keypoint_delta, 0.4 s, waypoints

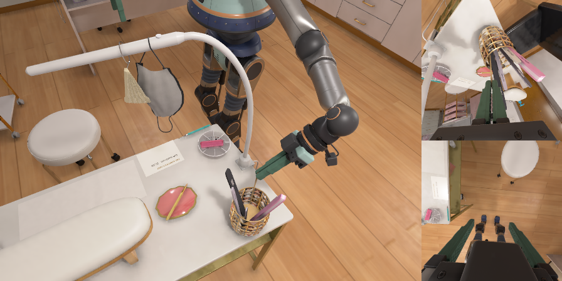R -312 427 874, 0 100 0, -49 0 87, 80. L 129 585 340, -65 74 -14, -2 -19 -98, 3. Camera 793, 0 79 61, 100 0 0

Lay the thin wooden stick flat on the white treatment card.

R500500500 L498428500498500504498499495
